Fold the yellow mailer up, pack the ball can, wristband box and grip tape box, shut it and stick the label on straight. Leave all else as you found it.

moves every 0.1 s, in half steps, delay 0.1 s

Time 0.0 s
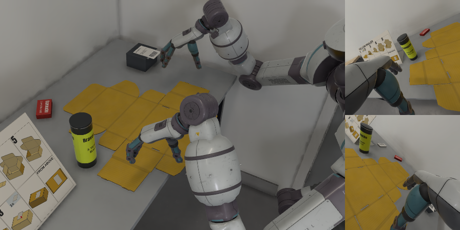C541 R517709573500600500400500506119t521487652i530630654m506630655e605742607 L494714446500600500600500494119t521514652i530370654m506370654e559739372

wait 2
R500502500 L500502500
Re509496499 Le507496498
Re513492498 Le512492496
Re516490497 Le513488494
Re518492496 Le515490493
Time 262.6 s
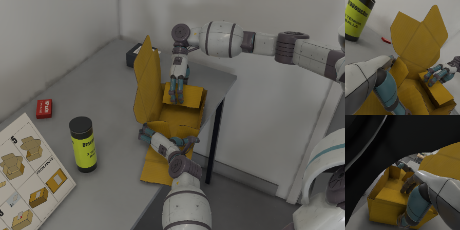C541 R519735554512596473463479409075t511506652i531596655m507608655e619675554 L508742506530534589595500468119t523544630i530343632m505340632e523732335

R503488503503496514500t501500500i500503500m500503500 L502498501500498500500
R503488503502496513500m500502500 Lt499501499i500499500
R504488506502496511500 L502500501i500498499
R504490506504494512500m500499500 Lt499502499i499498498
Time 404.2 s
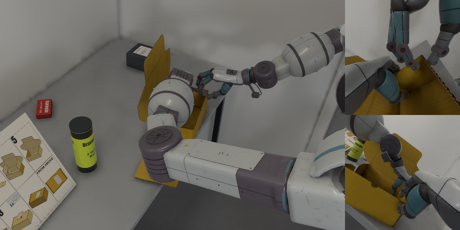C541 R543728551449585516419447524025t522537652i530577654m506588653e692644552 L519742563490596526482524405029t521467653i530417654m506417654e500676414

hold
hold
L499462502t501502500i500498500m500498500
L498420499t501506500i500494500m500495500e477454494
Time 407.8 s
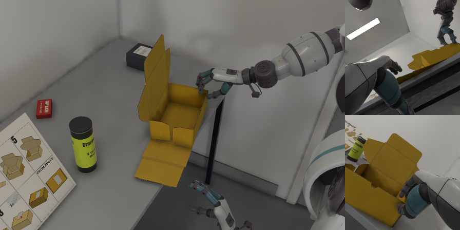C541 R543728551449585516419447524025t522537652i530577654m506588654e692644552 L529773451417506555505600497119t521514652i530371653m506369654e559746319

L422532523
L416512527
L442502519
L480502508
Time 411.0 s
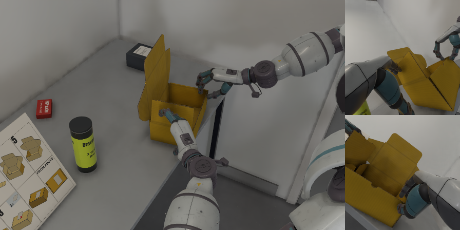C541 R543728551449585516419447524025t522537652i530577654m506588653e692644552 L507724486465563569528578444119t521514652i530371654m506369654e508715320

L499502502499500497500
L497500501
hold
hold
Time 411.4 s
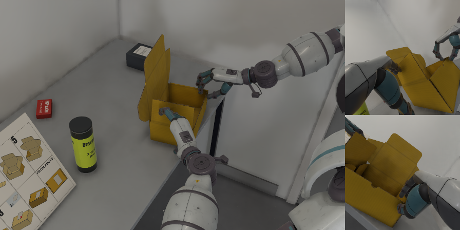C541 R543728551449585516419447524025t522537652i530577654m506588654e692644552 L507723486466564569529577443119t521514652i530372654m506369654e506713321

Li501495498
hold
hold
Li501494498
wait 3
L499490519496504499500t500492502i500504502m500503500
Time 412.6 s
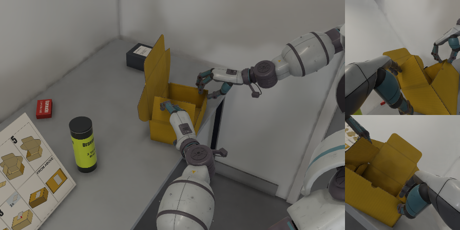C541 R543728551449585516419447524025t522537652i530577654m506588654e692644552 L507720492470567568527574438106t521503654i529376654m506376654e500708327

L498486540483522494500t500496500i501509500m500511500e438416541
L502496537483524494500t500497500i501509500m500505500
L500502534485524495500i501505500m500505500
L502510530487526495500t500499500i501500500m500501500
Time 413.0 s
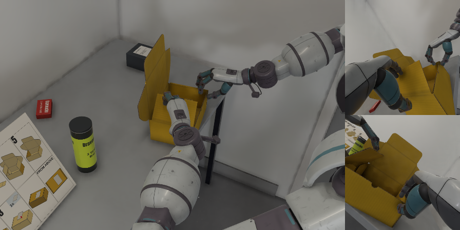C541 R543728551449585516419447524025t522537652i530577654m506588653e692644552 L508717500483576563519565427086t521494653i529388655m506388654e488693336

L501514526486526497500t500491500i500505500m500504500
L503518522486526497500t501481499i500511500m500506499
L503520520486524497500t501474498i500517500m500509499
L502522518484524498500t500507500i500499500m500499500
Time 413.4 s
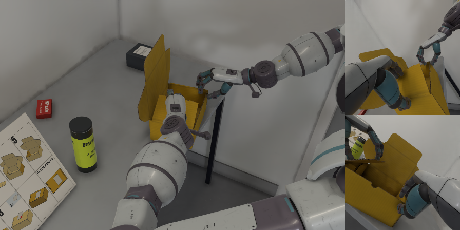C541 R543728551449585516419447524025t522537652i530577654m506588654e692644552 L510720505495581558506558419072t521485653i529393655m506392654e481678343

L500524517483524500500t500516501i501492500
L498530518485524501500t502522501i501488500
L496532516485524499500t501514499i501493499m500499500
L495516509t500502499
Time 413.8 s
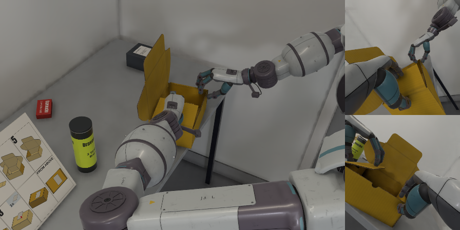C541 R543728552449585516419447524025t522538652i530577654m505589654e692644552 L511725507504587549491549413080t521492654i530392655m506392654e475658353

Lt500497500i500501500
L500504500498502499500i499503501
L497502501m500501501
Lt500499500
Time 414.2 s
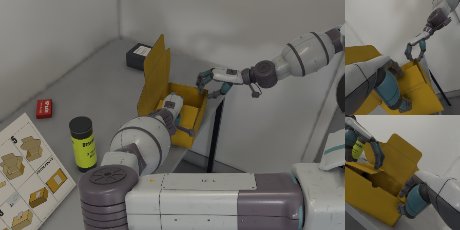C541 R543728552449585516419447524025t522538652i530577654m505589654e692644552 L510726508508589546486546412083t522494653i530390654m506391654e474650358

Lt500498500i500501500m500502500
L498506506494504500500t500495500i500504500m500505500
L495510509489506502500
L493510512486508503500t500495500i500504500m500505500
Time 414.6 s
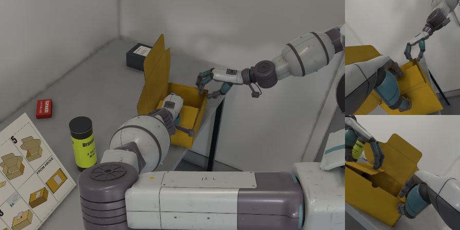C541 R543728552449585516419447524025t522538652i530577654m505589654e692644552 L510727508509589544484545412078t522491653i530393655m506392655e473647360

L494514511484508503500t500496500i500504500m500505500
L493512508486508503500t500501500i500504500m500505500
L491514507486508503500t500494500m500502500
L491516507486508503500
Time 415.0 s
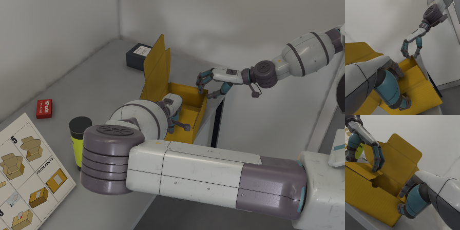C541 R543728552449585516419447524025t522538652i530577654m505589654e692644552 L509729509508593535478536409071t522489653i529398655m506397655e474632371

L489514507484508503500t500492500i500503500m500502500
L490520505484504503500t499493500m500503500
L490522503486500503500t499494500i500504500
L491520501m500504500
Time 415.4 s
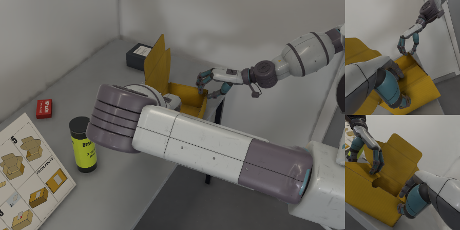C541 R543728552449585516419447524025t522538652i530577654m505589654e692644552 L507732509508596525473527408064t522484653i529401655m506398655e479618384

Lt500495499i500503499m500504499
Lt500495499i500503499m500504499
R497502501500500500500 L497502501t500495500i500503500
Lt500495500m500504500
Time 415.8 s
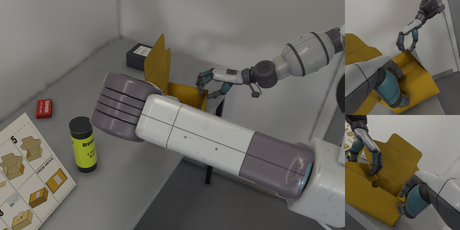C541 R543728552449585516419447524025t522538652i530577654m505589654e692644552 L506734509507597522473523407058t522481653i529404654m506401654e480615387

Li500503500
Lt500494499
hold
L502504501i500503500m500504500
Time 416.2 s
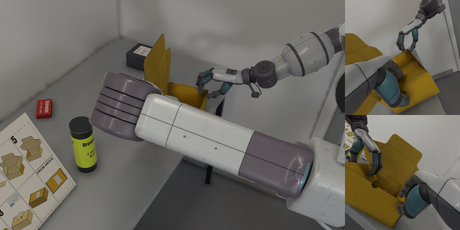C541 R543728552449584517419446524024t522537652i530577654m506587654e692644552 L506734509507597522473523407056t522480653i529405654m506403654e480615387

L501506496502498505500
L501510492503498510500
L498512489500498511500t501494500
L497514490i500504499m500503499
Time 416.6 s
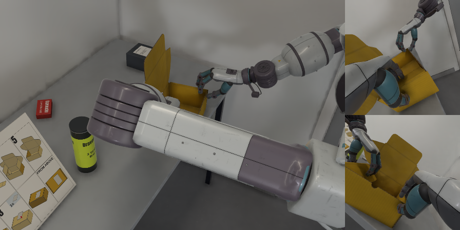C541 R543728552449584517419446524024t522537652i530577654m506587654e692644552 L506734508503597524473524407052t522478653i529406655m506405655e478618384

L495518492497500503500t501496500m500503499
L494518494i500505499m500504499
L495510496t499497500i500504500m500503500
Lt499498500
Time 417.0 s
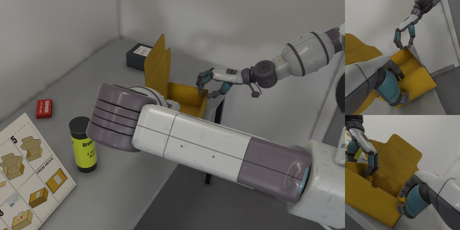C541 R543728552449584517419446524024t522538652i530577654m506587654e692644552 L505737506500597522472522406045t523473653i530408654m506408654e478619383

R500500500500500500500 L500500500t499498500i500503500m500502500
Lt500498500i500504500m500503500
Lt500498500i500504500
Rt500501500i500499500 Lt500497500i500504500
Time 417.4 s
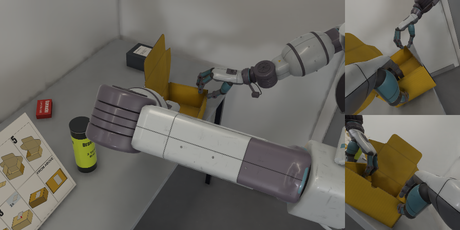C541 R543728552449584517419446524023t522538652i530577654m506586654e692643552 L505737506500597522472521406042t522472653i530410654m506410654e478619383

Lt500496500m500503500
Li500504500
Rt500499500i500501500 Lt500495499i500505499
Ri500502500 Lt500494499i500506499m500504499
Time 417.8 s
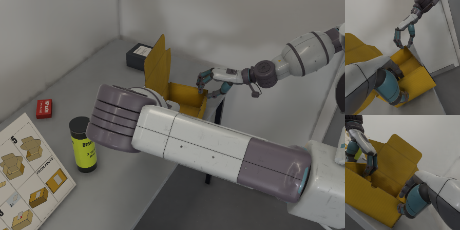C541 R543728552449584517419446524023t522538652i530577654m506585654e692643552 L505737506500598522472521406039t522471653i530411655m506411654e478619383

Rt500498501 Lt500493499i500506499
Lt500492498i500506499m500504499
Lt501491498
Rt500497500i500504500m500497500 Lt501490498i500506499m500503500
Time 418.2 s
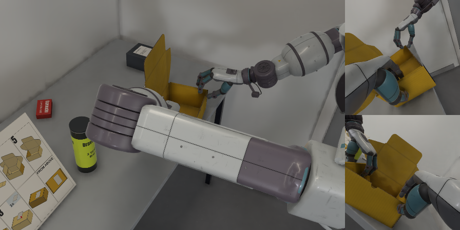C541 R543728552449584517419446524026t521536653i530578654m506585654e692643552 L505737506500598522472521406035t521469653i530414654m506414654e478619383

Ri500504501 Lt501490498i500506499m500503500
Rt500498500m500496500 Lt501489498i500507499m500503499
Lt501489498i500507499m500504499
Lt501489498i500507499m500504499
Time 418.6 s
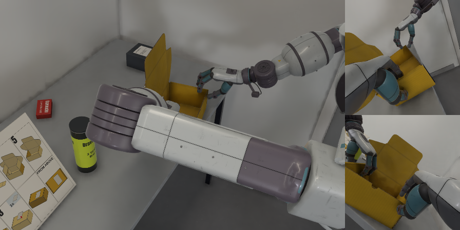C541 R543728552449584517419446524029t521533653i530582655m506584655e692643552 L505737506500598522472521406028t522465652i530417654m506416654e478619383

Lt501492499i500505499
Rm500501500 Lt500496499
Lt500499500m500502500
L498500499t500497499i500504499m500503500
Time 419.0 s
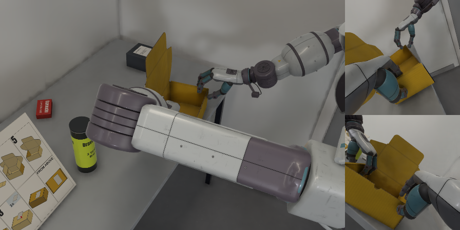C541 R543728552449584517419446524028t521533653i530583655m506581654e692644552 L505737506500598522472521406020t522460652i530420654m506419653e478619383

Rm500501500 L497504497t501491498i500508498m500504499
L496506492t501489497m500504499
L495506490497500501500t501489497i500508498m500504499
L495504492m500504499
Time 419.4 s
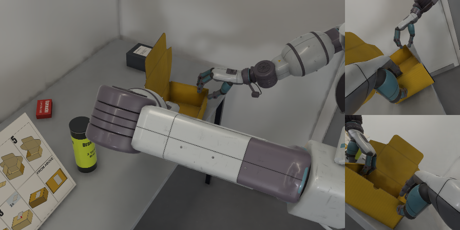C541 R543728552449584517419446524029t521533653i530583655m506583654e692644552 L505738505500598522472521406016t522459651i530423653m506421653e478620383

L495504492497500501500i500508498m500505499
R499502502 L495506492t501491498
hold
Rm500498500 Lt500492498
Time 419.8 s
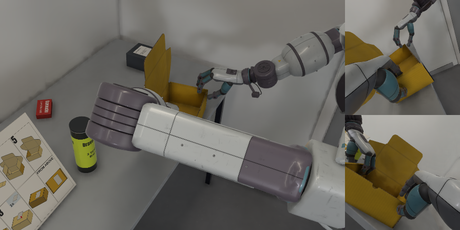C541 R543728551449584516419446523030t521533653i530583655m506584655e692644552 L504738504499598521472520406016t522457651i530422654m506421654e478618383

Li499509497
Lm500506498
Rm499498499
hold
R501498503t500499500i500501500m499499499 L497506497500498500500
R504490501 L496504494505498498500
R504480499 L496502492512500496500
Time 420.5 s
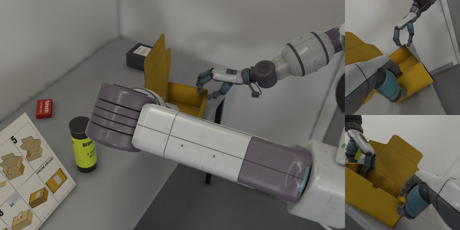C541 R542728551449584516419446523030t521533653i530583655m506584655e692644552 L504738504499598521472520406015t522457651i530422654m506421654e478619382

R504472489 L496502492514500497500
R500468477m500501500 L498502493514500497500
R493466466 L498500495515500495500
R485470454 L499500496512500496500
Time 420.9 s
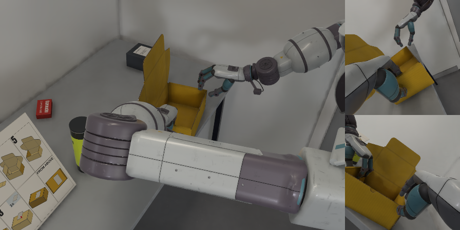C541 R543722549449584517419446524031t521532653i530583655m505583654e693638552 L503738503501596529473529408015t522458652i530422654m506422654e475630372

R481480442 L499500497507500498500
R481492446
R489498471
R497500490
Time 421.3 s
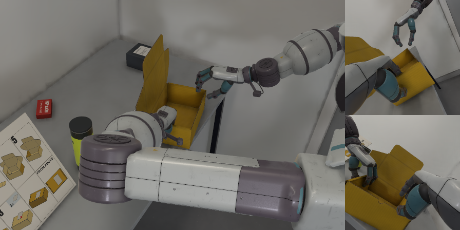C541 R540718538449584517419446524031t521532653i530583655m505584654e692644552 L503738502503594534473534410015t522458652i529422654m506422654e474636367

hold
hold
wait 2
L503498499
hold
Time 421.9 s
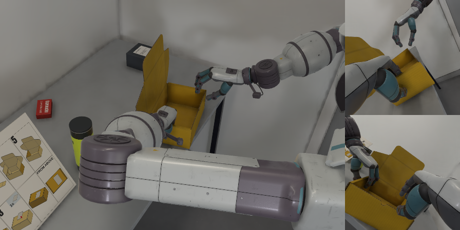C541 R539718537449584517419446524031t521532653i530583655m505584654e692645552 L503738502503594534473534410015t522458652i529422654m506422654e474636366

L501498498
hold
hold
hold
L500500500503500499500t502482494i500514496m500509496
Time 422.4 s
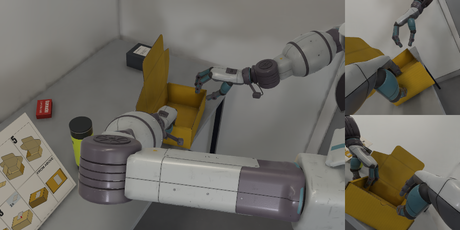C541 R539718537449584517419446524031t521532653i530583655m505584654e692645552 L504738502503594534473534410015t522458652i529423654m506422654e474636366

L501498498505500498500t503476491i500519494m501511495
L499498496510500497500t503475491
R500500500 L499498496511500498500m501511496
L500500494512500496500t503475491
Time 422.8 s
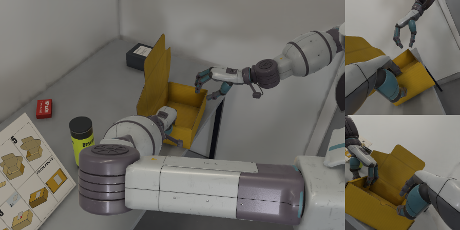C541 R539718537449584516419446524031t521532653i530583655m505584654e692645552 L504738502504592538474538411013t522457652i530425654m507423654e473640363

L499498496512500496500
L499500496511500498500
hold
hold
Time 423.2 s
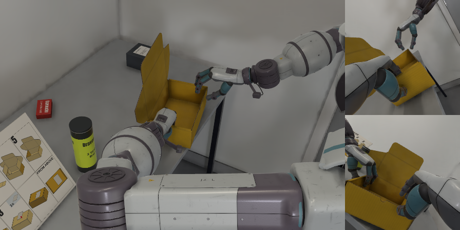C541 R539718537449584516419446524031t521532653i530583655m505584654e692645552 L504738501506589545475544414013t522457652i530425654m507424654e473649356

L499498502503500499500
L500500500
hold
R500500500
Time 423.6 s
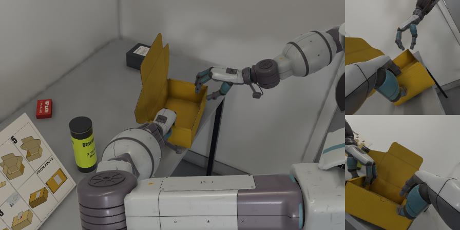C541 R539718537449584517419446524031t521532653i530583655m505584654e692645552 L504738501506589545475545414012t522457652i530425654m507424654e474651355

L500500500500500500500
L502500505495500502500
L503500510488500504500
L503500510485500505500
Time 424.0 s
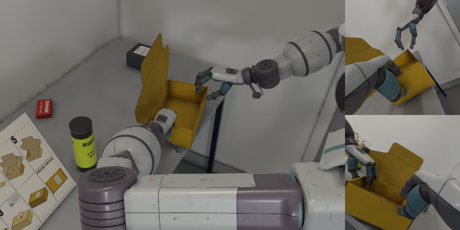C541 R539718537449584517419446524031t521532653i530583655m505584654e692645552 L504738502505590543474543413012t522457652i530425654m507424654e474649356

L500500506486500503500
L501500503490500503500
hold
hold
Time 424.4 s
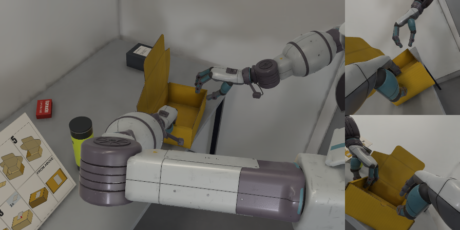C541 R539718537449584517419446524031t521532653i530583655m505584654e692645552 L504738503503594535473534410012t522457652i530425654m507424654e474637366

L498500499
hold
hold
L502500505493500502500t501487496i499509497m500505498
L503502510486500503500t500499500i500500501m500501500
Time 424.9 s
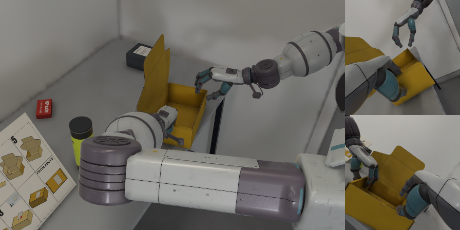C541 R539718537449584517419446524031t521532653i530583655m505584654e692645552 L504738503503594535473534410012t522457652i530425654m507424654e474637366

L504506512483500505500t500501500i500499500m500499500
L504512508485500505500
L504518506488500504500t500500499i500499500m500499500
L503518503489500502500t500500499i500499500m500499500
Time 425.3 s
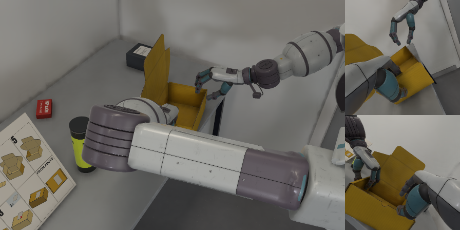C541 R539718537449584517419446524031t521532653i530583655m505584654e692645552 L504739504500597525472524407016t522459652i530424654m507423654e476625378

L501518504489500502500t500504500i500495500m500495500
L501520504488500504500t500508501i500493500m500493500
L503520503490500505500t500509501i500492500m500493500
L501516503490500503500t500506501i500494500m499495500
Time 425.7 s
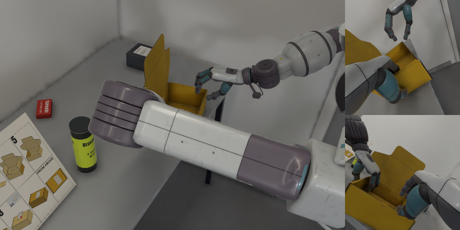C541 R539718537449584517419446524031t521532653i530583655m505584654e692645552 L505743504498599517472516405025t521463652i530418654m506418654e480619388

L498512499t500502501i500496500
L497502501497500501500i500499500
Lt500499500m500498500
Lt500499500i500504500m500499500
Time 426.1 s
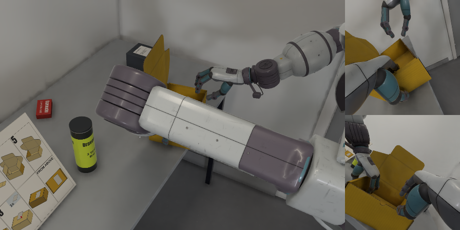C541 R539718537449584517419446524031t521532653i530583655m505584654e692645552 L505746504497599513472511405036t521469653i530412654m506413654e482616393

hold
Lt501489498i500505499m500504499
L499500496502500501500t502474493i499513497m500508498
L499500491504498499500t504462486i499521493m501512496
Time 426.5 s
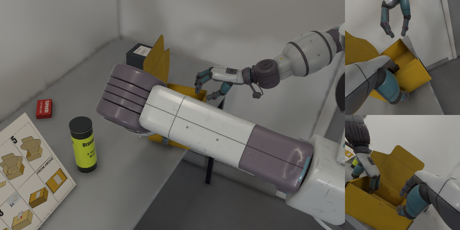C541 R539718537449584517419446524031t521532653i530583655m505584654e692645552 L505746504497599512472511405034t521468653i530414654m506412654e482616393

L498500489505498498500i499520493m501510497
L495500490507500498500t503473489i500523493m501511497
L496500492507500498500m500509498
L498502493507500498500t502481493i500519494m500508498
